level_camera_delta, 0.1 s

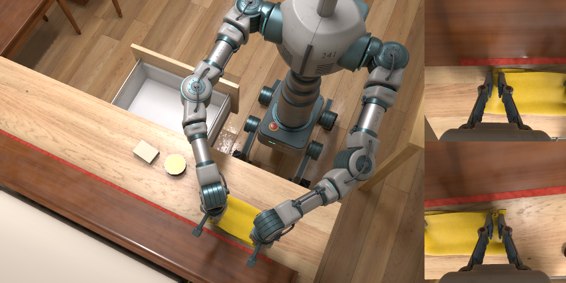R -54 1292 247, -3 99 -10, -87 2 49, 9. L 91 1291 165, -6 99 -9, -88 -1 48, 10. Base. Camera 2112, -4 93 37, 100 5 0

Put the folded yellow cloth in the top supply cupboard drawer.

R495502502501501502497 L506503498500499498496 B500500500
